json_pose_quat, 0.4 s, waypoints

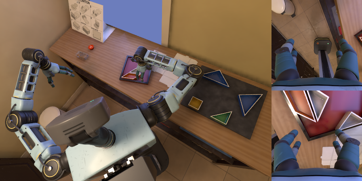R 420 -332 81, 2 -1 -100, 47 -88 2, 95, tips 19 -56 131, 19 55 131, -19 56 132, -19 -55 132. L 559 149 269, 0 0 -100, 0 -100 0, 112, tips 19 66 131, 19 -66 131, -19 -66 131, -19 66 131. Base. Camera -87 -140 963, 43 -8 -90, -47 -87 -15
{"right": {"position": [0.420, -0.332, 0.081], "rotation": [0.007, 0.970, 0.242, 0.009], "gripper": 0.095, "thumb": [0.019, -0.056, 0.131], "index": [0.019, 0.055, 0.131], "middle": [-0.019, 0.056, 0.132], "ring": [-0.019, -0.055, 0.132]}, "left": {"position": [0.559, 0.149, 0.269], "rotation": [0.000, -1.000, 0.000, 0.001], "gripper": 0.112, "thumb": [0.019, 0.066, 0.131], "index": [0.019, -0.066, 0.131], "middle": [-0.019, -0.066, 0.131], "ring": [-0.019, 0.066, 0.131]}, "base": [0.000, 0.000, 0.000]}

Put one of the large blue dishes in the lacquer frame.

{"right": {"position": [0.323, -0.481, 0.084], "rotation": [-0.001, 1.000, 0.001, 0.000], "gripper": 0.096, "thumb": [0.019, -0.057, 0.131], "index": [0.019, 0.056, 0.131], "middle": [-0.019, 0.057, 0.131], "ring": [-0.019, -0.057, 0.131]}}
